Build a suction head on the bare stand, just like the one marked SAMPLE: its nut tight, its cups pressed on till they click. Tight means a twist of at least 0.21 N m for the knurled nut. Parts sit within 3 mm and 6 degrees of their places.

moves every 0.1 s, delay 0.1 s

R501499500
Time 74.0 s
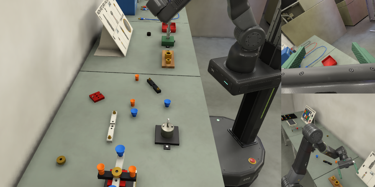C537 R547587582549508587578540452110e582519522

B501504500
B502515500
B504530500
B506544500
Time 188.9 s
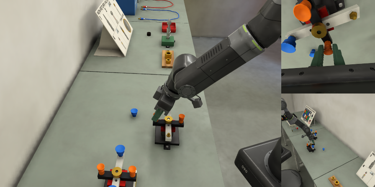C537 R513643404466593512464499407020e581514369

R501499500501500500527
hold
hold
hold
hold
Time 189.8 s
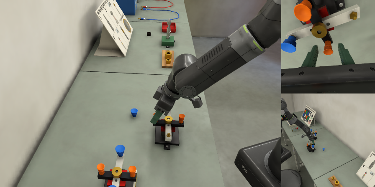C537 R513643404466593513463499407047e581514369

R492476510500493499500
R487480517500488499500
R484494521500485500500
R482507523500484500500
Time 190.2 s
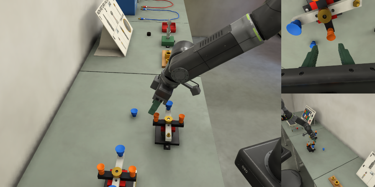C537 R510634408466593509473500404047e586513370

R481512524501483500500
R481513524501483500500
R482514523500483499500
R482515522500483499500
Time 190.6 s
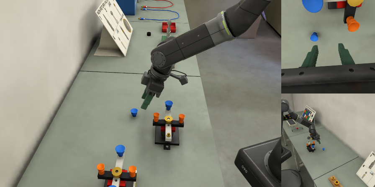C537 R502639419465594501498500400047e576518379

R483517521500484500500
R486519518500487500500
R490521513501490500500
R494522508501494501500
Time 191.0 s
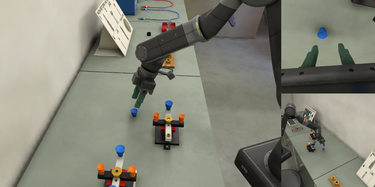C537 R494647428467594492521499402047e565526389

R498520504500497501500
R501514501
R501507500
R501501499
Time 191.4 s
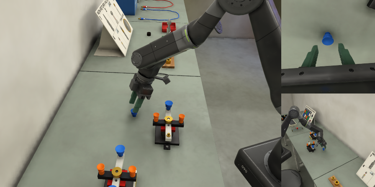C537 R492655431467594490528500404047e559532394

hold
hold
R501506499
R501514499
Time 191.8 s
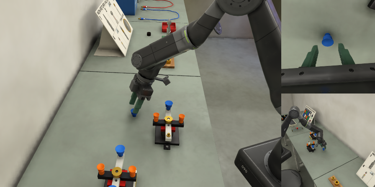C537 R492656431467594490528500404047e559532394

R501517499
R501514499
R501508500
hold
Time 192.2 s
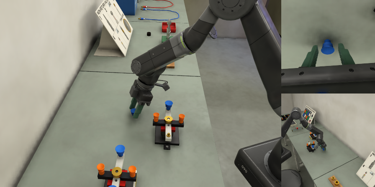C537 R492663430467594490528500404047e556535395

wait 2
R501499499500500500460
R501499499500500500460
R501499499500500500460
hold
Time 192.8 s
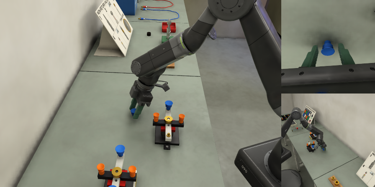C537 R492663430467594490528500404039e555536396

R501499499500500500471
hold
R501494500
R501485500
R502472499
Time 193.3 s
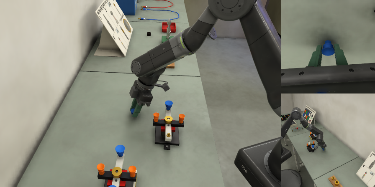C537 R492663430467594490528500404027e556535395

R503459497
R507451491500502500500
R512451484500504500500
R518459475500506500500
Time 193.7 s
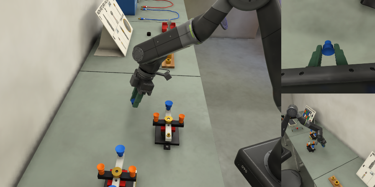C537 R493646429467594491526500404027e565527390

R524470466500507500500
R528480460500509500500
R530488457500510500500
R531494456500510500500
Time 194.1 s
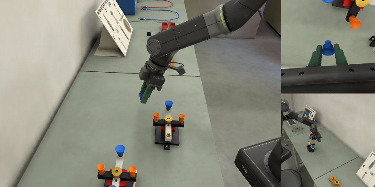C537 R503632415466594495515500401027e580516377

R531498456500510500500
R529500459500509499500
R526503464499508499500
R520508471499507500500
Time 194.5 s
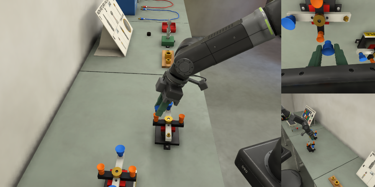C537 R516631396466594501500501400027e594510366

R515512479500505500500
R510514486500503500500
R505517493
R502514497
